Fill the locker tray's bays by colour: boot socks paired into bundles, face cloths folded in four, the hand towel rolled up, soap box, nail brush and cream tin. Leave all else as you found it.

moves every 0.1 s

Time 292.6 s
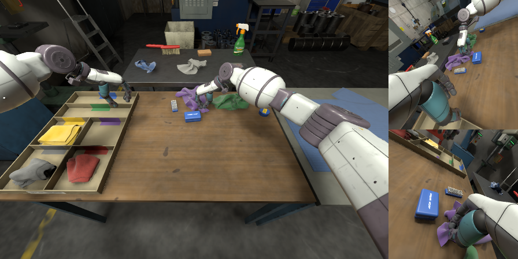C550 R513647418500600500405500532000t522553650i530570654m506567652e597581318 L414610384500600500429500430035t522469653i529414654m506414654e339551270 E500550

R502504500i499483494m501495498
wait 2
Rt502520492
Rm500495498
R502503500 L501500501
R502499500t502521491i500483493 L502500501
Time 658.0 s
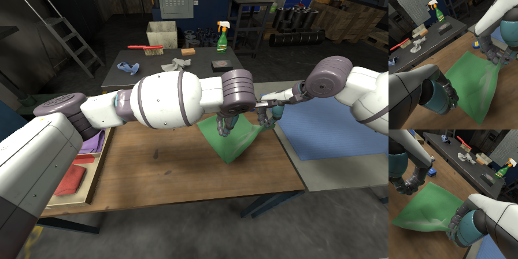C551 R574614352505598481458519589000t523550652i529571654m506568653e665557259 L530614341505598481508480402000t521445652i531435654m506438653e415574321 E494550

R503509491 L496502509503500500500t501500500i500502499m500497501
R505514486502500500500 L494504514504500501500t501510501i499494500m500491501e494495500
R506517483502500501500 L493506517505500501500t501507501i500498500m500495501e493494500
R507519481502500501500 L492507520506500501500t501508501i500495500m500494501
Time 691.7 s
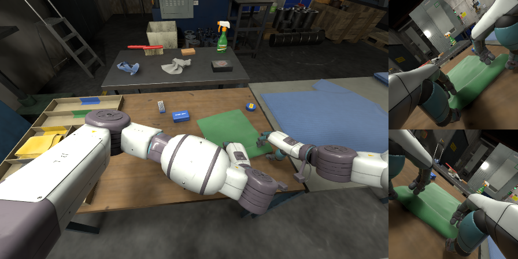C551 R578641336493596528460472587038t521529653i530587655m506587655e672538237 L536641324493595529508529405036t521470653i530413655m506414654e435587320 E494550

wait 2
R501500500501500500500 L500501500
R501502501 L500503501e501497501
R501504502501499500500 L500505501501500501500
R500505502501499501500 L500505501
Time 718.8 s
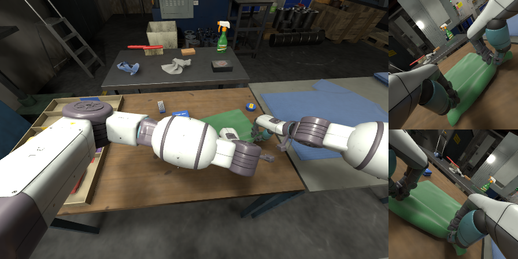C551 R573640357496598518458482589001t522543654i530563655m506564654e668558249 L533640339495598517508517402000t519444651i532441654m505443653e424579321 E494550

R500496502 Lt502503501i498496500m500493501
L500499500
Lt503498500i498501499m501496501
Lt505477490i498517492m501505497
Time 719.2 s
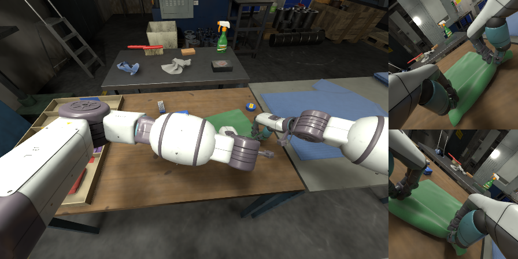C550 R573639357496599514458486590001t522543654i530563655m506564654e667558250 L533640340496599514508514401000t519445652i530436654m506438653e423579321 E494550

hold
Lt505483493i499514494m500504498
Lt505483493i500515494m500505498
Li500514494
L500500500499500500500t505486495i500512495m501504498
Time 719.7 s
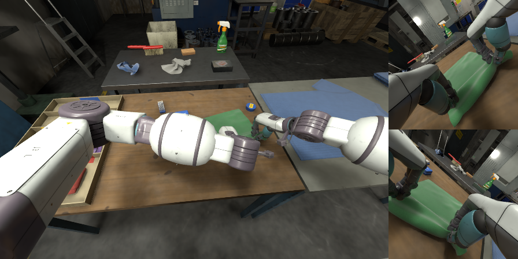C551 R573639357496599514458486590001t522543654i530563655m506564654e667558250 L533640340496599514508514401000t519443651i530438654m505439653e423579321 E494550

Lt504489496i499510496m501502499
Li499509496
Lt504490496
hold
Lt504488495i499510495m500503498
Lt504486494i499512495m500504498
Lt505483493i499514494m500505497
Lt505481492i498515493
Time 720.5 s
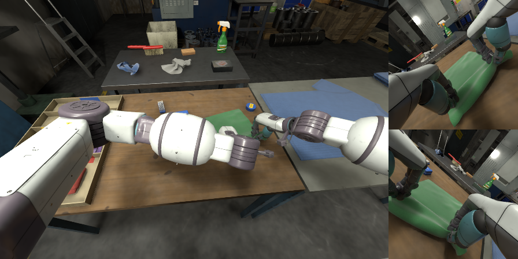C551 R573639357496599514458486590001t522543654i530563655m506564654e667558250 L533640340496599513508513401000t519443651i531438654m506439653e423579321 E494550

Lt505484493i498513494
Lm501504498
Lt506483493i500514494m501505498
Li499515494
Li499514494
Lt505486495i499512495m501504498
Lt505488495i499511495m501503498
Lt505489496i499510496
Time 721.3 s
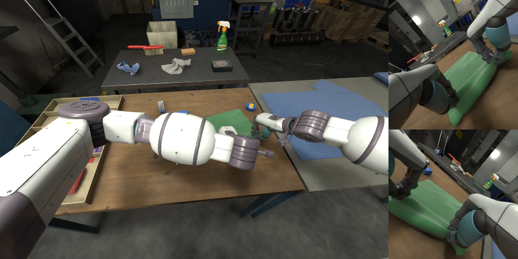C551 R573639357496599514458486590001t522543654i530563655m506564654e667558250 L533640340496599513508513401000t519443651i530437654m506438653e423579321 E494550

hold
Lt505486494i500513494m500504497
Li499512495m500504498
Lt505485494i499513494m500505498
Lt505482492i498515493m501506497
Lt505484494i499514494m501505498
Lt505485494i499513495
hold
Lt505491496i500510496m500503498
Lt504492497i500509496
Lt504491497
Lt505484494i499513494m501505498
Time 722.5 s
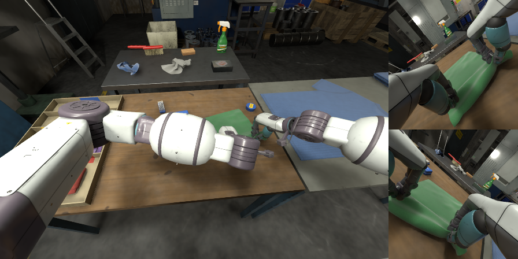C551 R573639357496599514458486590001t522543654i530563655m506564654e667558250 L533640340496599513508513401000t519442651i530437654m506438653e423579321 E494550

hold
Lt505488495i499511495m501504498
Lt504492497i498509496m500503498
Lt504491496
Lt504487495i499512495m500504498
Lt505485494i499513494m501505497
Lt505484493i499514494
Lt505486494i499513494
Lt505484493i499514494
Lt505483492i498515493m500506497
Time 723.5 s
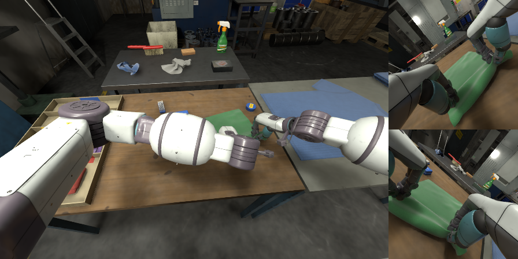C551 R573639357496599514458486590001t522543654i530563655m506564654e667558250 L533640340496599513508513401000t519442650i531438654m506438653e423579321 E494550

hold
Lm501506497
Lt507481492i500516493
Li500517493m501507497
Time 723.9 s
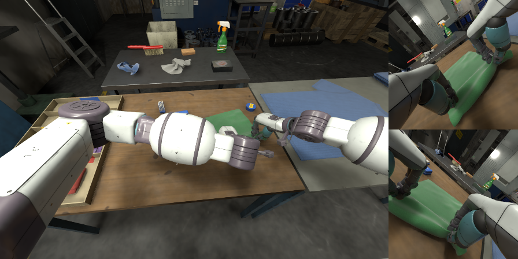C551 R573639357496599514458486590001t522543654i530563655m506564654e667558250 L533640340496599513508513401000t518442650i528437654m506438654e423579321 E494550

Lt506482492i500516493m501506497
L500500499501500500500t506492497i502509496m500501498
L501500497t505503501i503502499m500498500
L501501495502500500500t504513503i502493501m500492501
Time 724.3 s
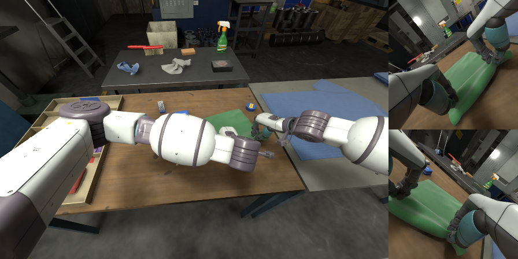C551 R573639357496599514458486590001t522543654i530563655m506564654e667558250 L533640339496599514508514401000t518443650i529436654m506436654e423579321 E494550

L501501494502500501500t503510503i501496500m500496501
L501501494502500501500t503512503i501493501m500494501
L502500495502500501500t501504501i500498500m500498500
L501500496502500500500t501505500i500495500m500495500
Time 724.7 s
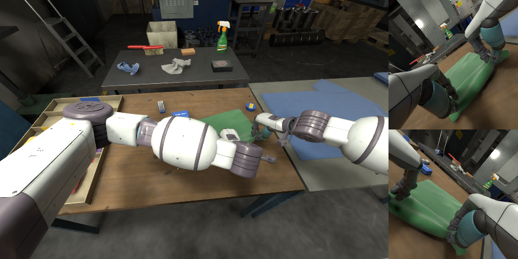C551 R573639357496599514458486590001t522543654i530563655m506564654e667558250 L534640337495598517508518402005t521455653i530430655m506429655e425580321 E494550

L501501496502500500500t500502500i500498500m500498500
Lt500504500i500495500m500496500
L500503498t500502500i500498500m500499500
L500505499t500505500i500496500m500496500
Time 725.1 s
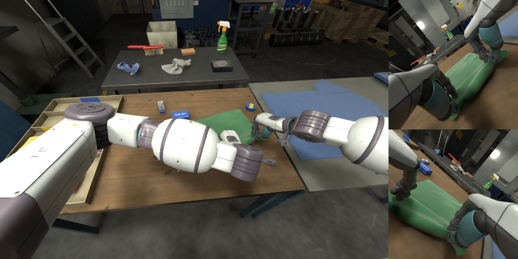C550 R573639357496599514458486590001t522543654i530563655m506564654e667558250 L534640336495598519508519402012t521458653i530425655m506426655e426581321 E494550

L500508499t500502500i500499500m500498500
L500508500499500500500t500504500i500496500m500495500
L499507500t500506500i500493500m500493500e500500500
Lt500510500i500490500m500491500
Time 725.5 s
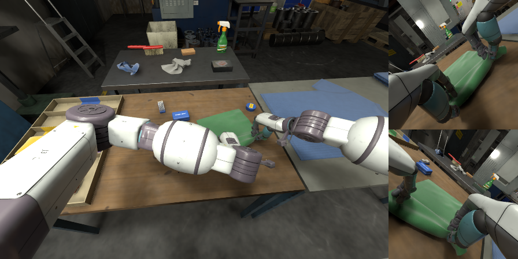C551 R573639357496599514458486590001t522543654i530563655m506564654e667558250 L533643336495598518508518402025t521464653i530419655m506419655e426582320 E494550

Lt500511500i500489500m500490500
Lt500511500i500489500m500489500
Lt500509500i500491500m500491500
hold
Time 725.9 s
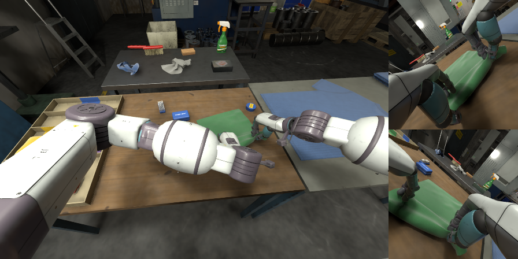C550 R573639357496599514458486590001t522543654i530563655m506564654e667558250 L533643336495598518508518402050t521477653i530406655m505406655e426582321 E494550

hold
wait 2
L501501501
L501502502501500500500i500501500
L501502502
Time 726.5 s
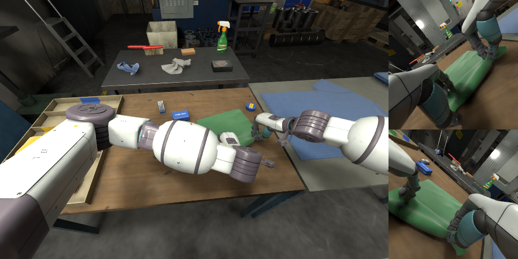C550 R573639357496599514458486590001t522543654i530563655m506564654e667558250 L534644336495598518508519402053t521478653i530405655m505405655e426582321 E494550

L500502502t501500500m500501500
L499502503501500500500
hold
L499501501
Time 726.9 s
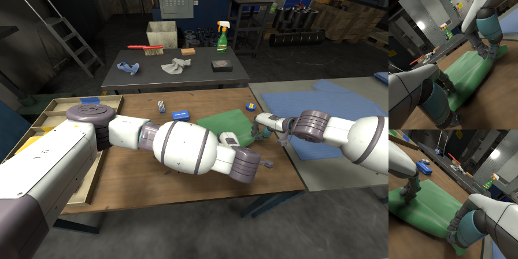C551 R573639357496599514458486590001t522543654i530563655m506564654e667558250 L533645337495598519508520402052t521479653i530406655m505406655e426582320 E494550

hold
hold
L500501500499500500500t500499500i500501500
L500501501498500500500t500498500m500501500
L500501501498500500500t500496500i500502500
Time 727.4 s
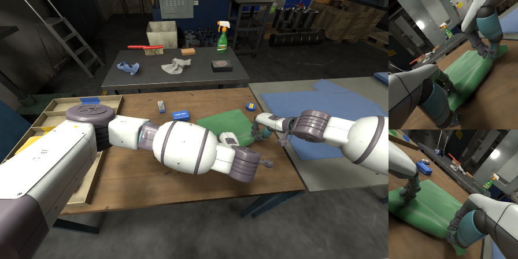C550 R573639357496599514458486590001t522543654i530563655m506564654e667558250 L533645337495598518508518402051t521478653i530406655m505406655e425582320 E494550

L500501501498500499500t500499500i500501500
L500502501497500499500
hold
L500501501498500500500
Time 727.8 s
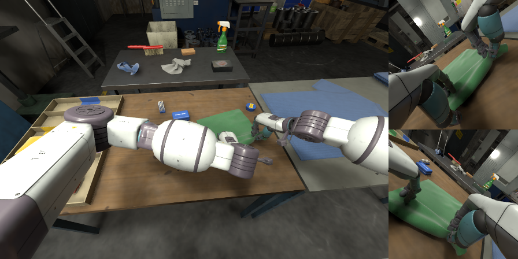C550 R573639357496599514458486590001t522543654i530563655m506564654e667558250 L533645337496599515508515402049t522476653i530407655m505407655e425583320 E494550

L500501500
hold
hold
hold
L499501501t500498500i500503500m500503500
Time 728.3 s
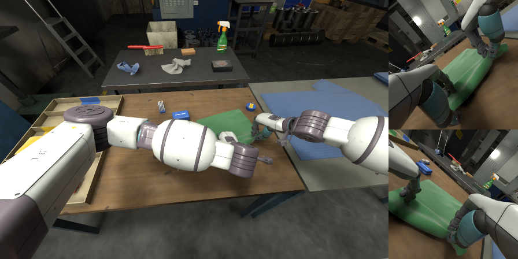C550 R573639357496599514458486590001t522543654i530563655m506564654e667558250 L533645337496599514508514401049t522476653i530407655m505407655e424583320 E494550

L499501502501500500500t500495500m500502500
L499502502t501486498i500509499m500504499
Lt501483497i500511498m500506499
L499502502t502478495i500516497m500509498
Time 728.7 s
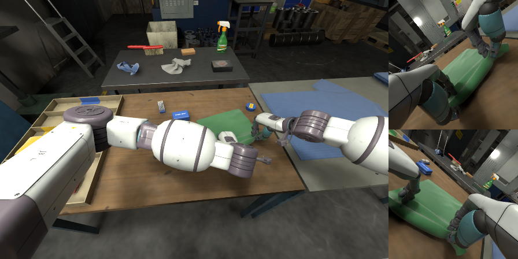C551 R573639357496599514458486590001t522543654i530563655m506564654e667558250 L533646338496599515508515402026t523461651i530417654m506413654e424583320 E494550

L499501502501500500500t502479494i500516496m501510498
Lt501484495i499513496m501509498
L500501501t500490497i499510497m500507499
Lt500491497i500511497m500506499
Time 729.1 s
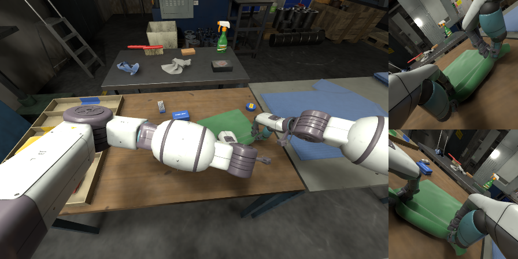C550 R573639357496599514458486590001t522543654i530563655m506564654e667558250 L533646339496599516508516402005t524449648i529425652m506423652e424583320 E494550

L500501501501500500500t500490497i500512497m500505499
Lt500488496i500513496m500505499
L500501501502500501500m500505499
L500501501502500501500t500487495i500514496m500506499
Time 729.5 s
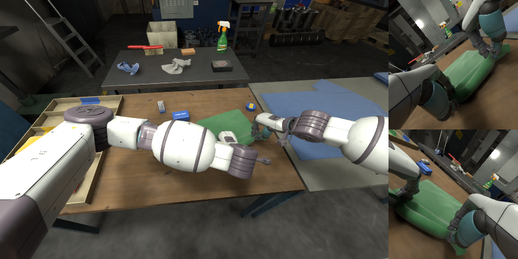C550 R573639357496599514458486590001t522543654i530563655m506564654e667558250 L533646339495598518508518402003t524449649i530425653m506425652e424583320 E494550

L499502501502500501500
L499501501502500501500t500486495i499515495
L499501501502500501500t500485495i499515495m500506498e502497501
L500502501502500500500e502497501
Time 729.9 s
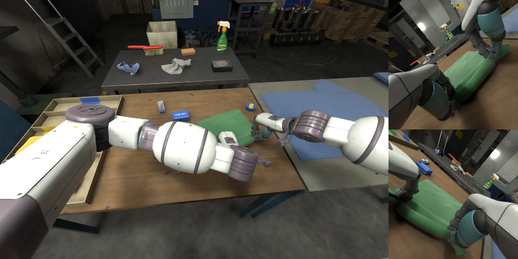C550 R573640357496599514458486590001t522543654i530563655m506564654e667558250 L533646340495598521508521403003t524449650i529426654m506427653e425583320 E494550

L499502502502500500500t501484494i500516495
L499502501m500506498
Lt501483494i500517494
Lm501507498
Lt501482493
hold
Li499518494m500507497
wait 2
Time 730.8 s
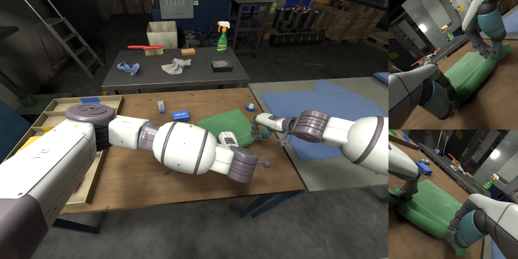C550 R573640357496599514458486590001t522543654i530563655m506564654e667558250 L533646340495597523508523403002t524450650i529427655m506428653e425582321 E494550

Lt501481492i500518493m500508497
L499501501
L499500501498500500500
L499497502497500500500t501480492
L498495502496500500500
